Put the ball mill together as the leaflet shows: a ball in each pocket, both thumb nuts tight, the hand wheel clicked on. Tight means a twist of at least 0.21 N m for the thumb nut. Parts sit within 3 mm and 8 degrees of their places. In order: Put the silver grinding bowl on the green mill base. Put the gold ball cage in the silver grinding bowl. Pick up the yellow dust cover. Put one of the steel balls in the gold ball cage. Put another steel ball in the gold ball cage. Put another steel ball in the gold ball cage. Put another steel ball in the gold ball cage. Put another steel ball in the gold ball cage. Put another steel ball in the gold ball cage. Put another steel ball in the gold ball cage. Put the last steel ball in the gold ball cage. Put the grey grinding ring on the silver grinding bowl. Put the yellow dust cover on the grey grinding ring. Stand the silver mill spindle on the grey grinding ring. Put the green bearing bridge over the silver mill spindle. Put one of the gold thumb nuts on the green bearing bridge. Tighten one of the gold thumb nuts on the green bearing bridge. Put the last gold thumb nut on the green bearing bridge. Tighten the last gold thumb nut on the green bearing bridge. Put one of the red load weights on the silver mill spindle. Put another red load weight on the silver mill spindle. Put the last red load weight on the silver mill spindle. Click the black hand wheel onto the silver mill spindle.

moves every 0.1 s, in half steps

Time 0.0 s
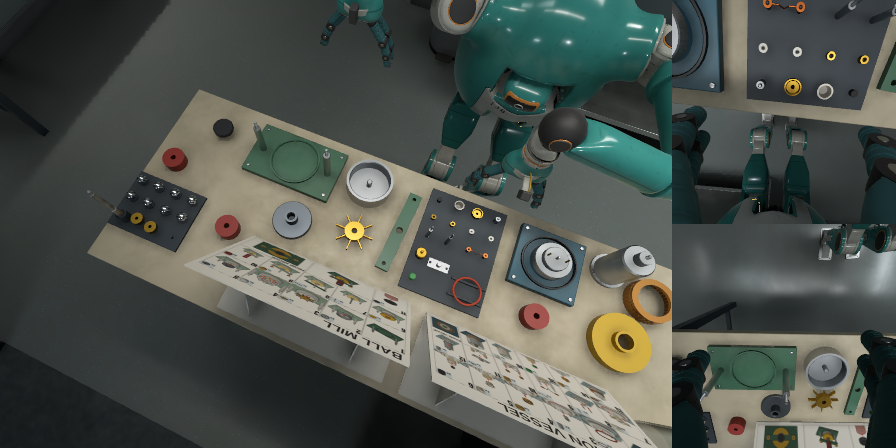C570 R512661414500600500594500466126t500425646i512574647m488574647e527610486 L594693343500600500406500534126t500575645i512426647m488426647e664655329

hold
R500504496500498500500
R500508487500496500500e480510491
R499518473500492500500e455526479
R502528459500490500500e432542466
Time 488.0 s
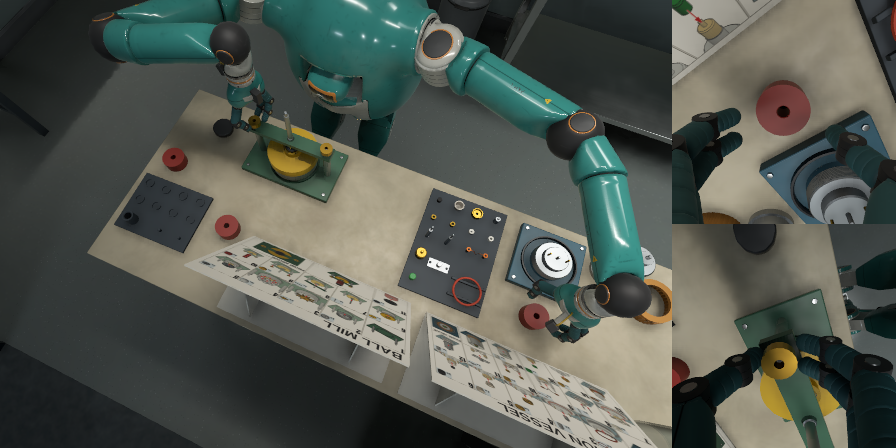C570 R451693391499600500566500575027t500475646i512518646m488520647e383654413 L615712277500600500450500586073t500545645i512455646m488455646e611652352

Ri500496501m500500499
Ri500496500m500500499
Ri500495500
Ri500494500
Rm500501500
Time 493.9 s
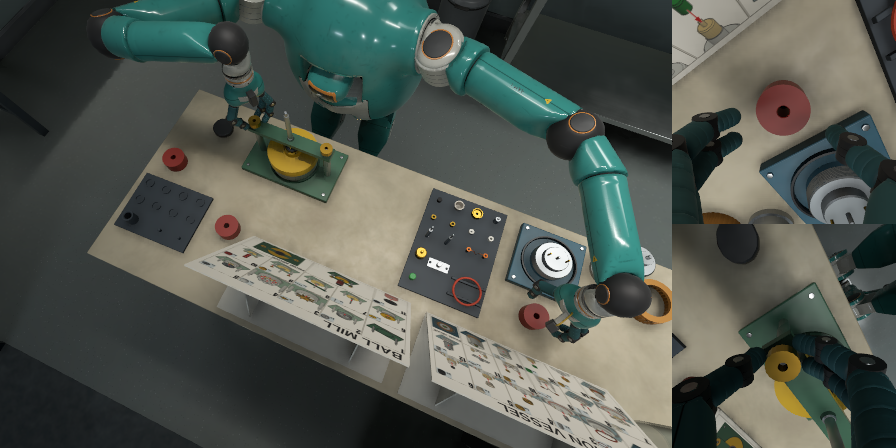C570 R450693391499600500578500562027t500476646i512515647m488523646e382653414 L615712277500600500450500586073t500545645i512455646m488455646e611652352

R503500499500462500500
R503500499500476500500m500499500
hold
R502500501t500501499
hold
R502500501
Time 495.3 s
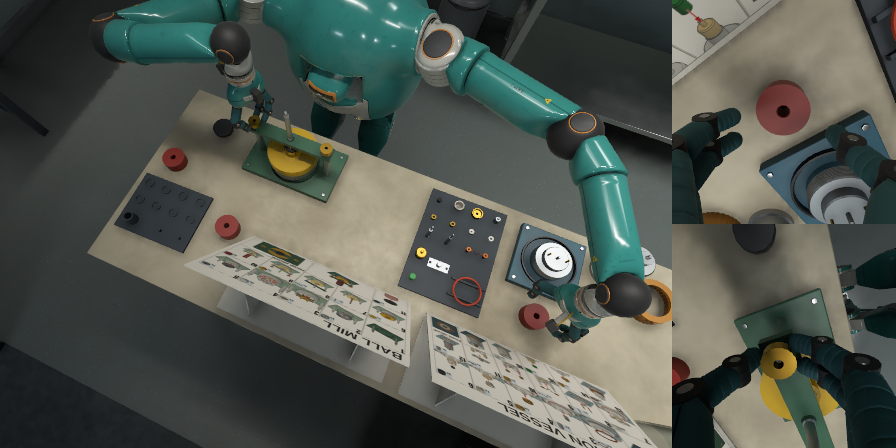C570 R451693391499600500566500575025t500473645i512513647m488518646e383654413 L615712277500600500450500586073t500545645i512455646m488455646e611652352

Rm500496500
Rm500496500
Rt500501500m500499500
Rt500505499i500497499m500497499
Rt500507498i500496498m500496498
hold
Rt500507498i500495499m500495498
Rt500508498i500495499m500494498
Rt500509497i500494498m500493497
Ri500494498m500493498
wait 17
R500500500500502500500
R500500500500510500500
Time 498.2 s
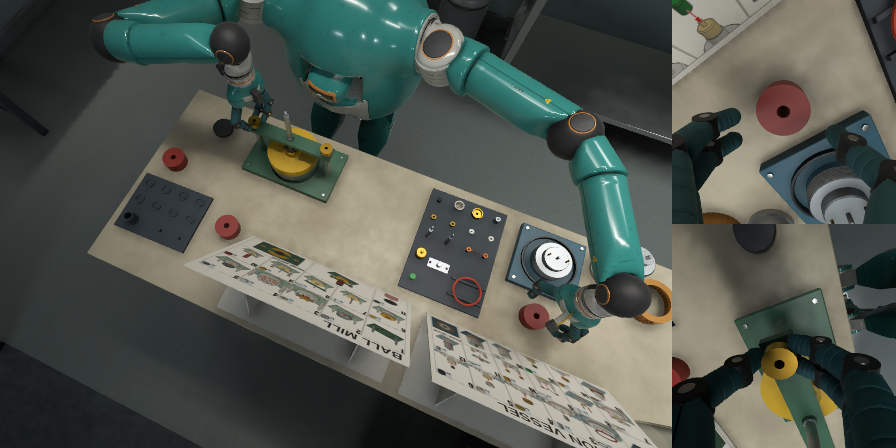C570 R451693391499600500566500575020t500476645i512511646m488515646e383654413 L615712277500600500450500586073t500545645i512455646m488455646e611652352

R500500500500518500500
R500500500500520500500
R500500500500520500500t500511497i500493497m500492497
R500500500500522500500t500512497i500492497m500491497
R502500501500520500500t500513496i500491496m500490496
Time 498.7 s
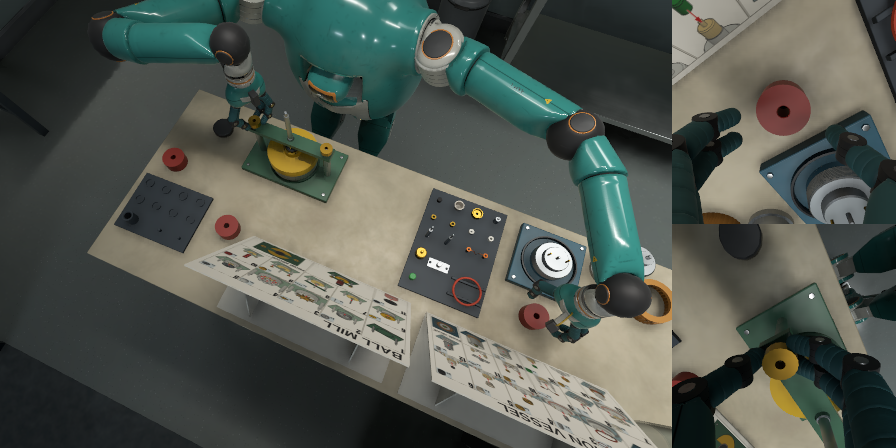C570 R451693391499600500578500562020t500476645i512510646m488515646e383653414 L615712277500600500450500586073t500545645i512455646m488455646e611652352

R502500501500516500500i500492497
R500500500500510500500
R501500498500508500500
R501500498500508500500
R500500500500508500500
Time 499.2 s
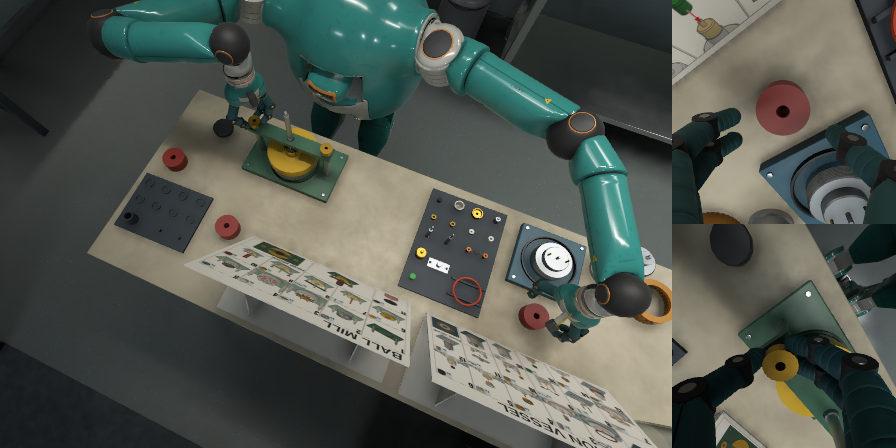C570 R451693391499600501584500555019t500476645i512509645m488515646e383653414 L615712277500600500450500586073t500545645i512455646m488455646e611652352

R500500500500508500500
R500500500500508500500t500514496m500488496
R500500500500506500500t500512496i500495498m500489496
R501500498500508500500t500513496i500494498m500488496
R500500500500514500500
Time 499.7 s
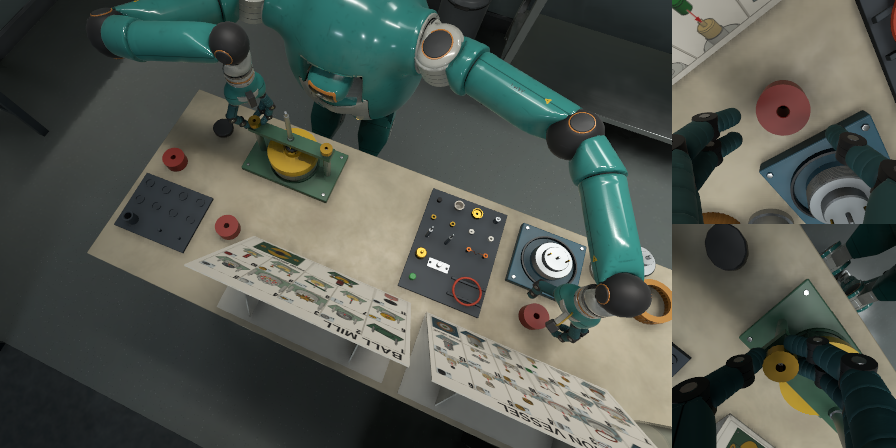C570 R451693391500600501588500548018t500477645i512508645m488516646e382652414 L615712277500600500450500586073t500545645i512455646m488455646e611652352

R500500500497518501500m500487496
R500500500499520502500t500513496
R501500498500522500500
R501500498500522500500m500485495
R500500500500520500500
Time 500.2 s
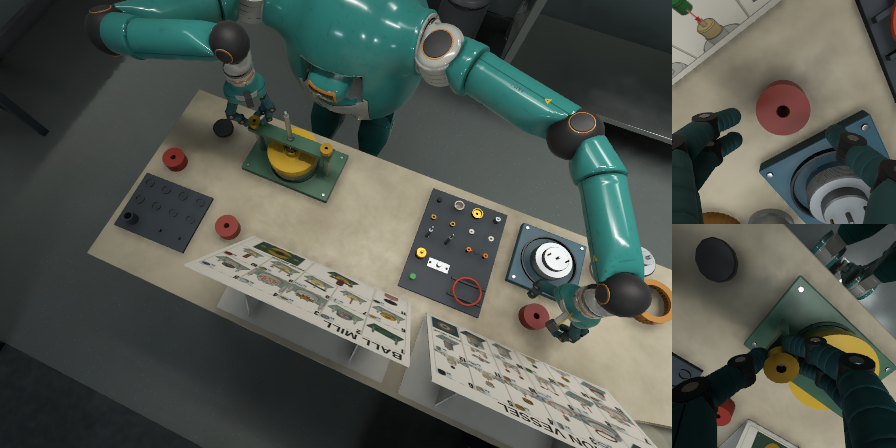C570 R451693391500600500595500532016t500478645i512506645m488516647e382651415 L615712277500600500450500586073t500545645i512455646m488455646e611652352

R500500500500516500500
R500500500500512500500
R499500497500508500500
R498500499500508500500t500513495i500498499m500483494
R499500502500508500500
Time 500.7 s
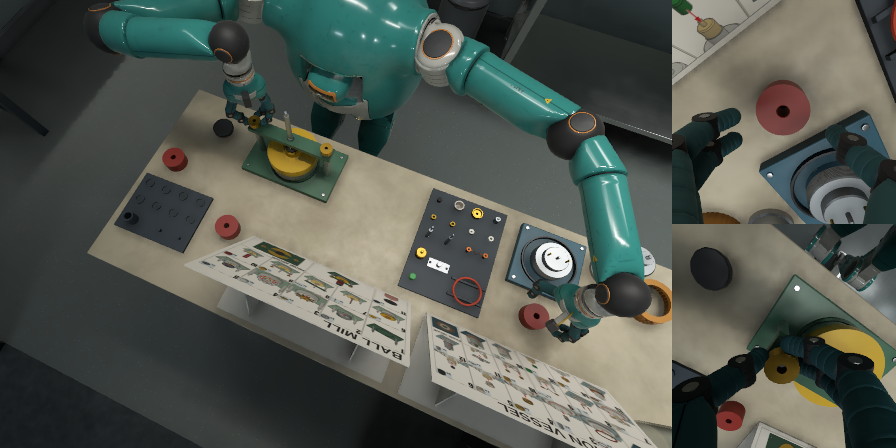C570 R451693391500600500597500523015t500478645i512505645m488517647e382650416 L615712277500600500450500586073t500545645i512455646m488455646e611652352

R500500500499508502500
R500500500499508502500
R500500500500508500500
R500500500500508500500
hold
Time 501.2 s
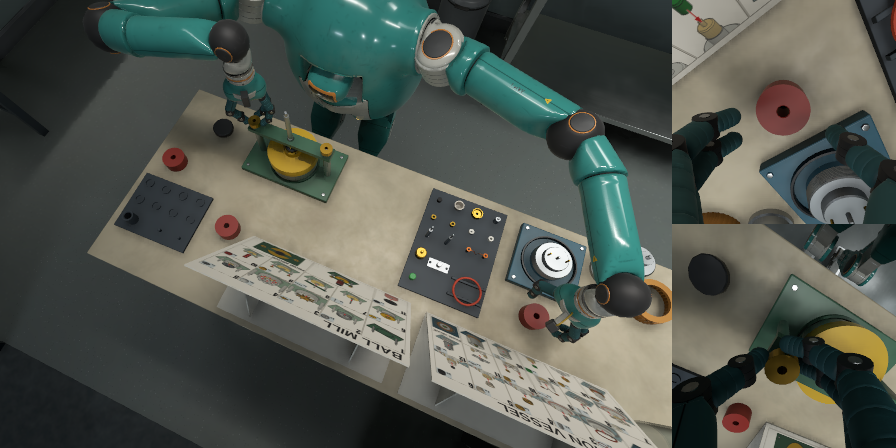C570 R451693392500600500599500516015t500479645i512505644m488517647e382650416 L615712277500600500450500586073t500545645i512455646m488455646e611652352

hold
R500500500500500500500t500509497i500500501m500487495
Rt500503499i500500501m500496499
Rt500499500i500501500m500501500
Rt500498500i500503499m500502500
Rt500497500i500504500m500503500
Rt500496500i500505500m500504500
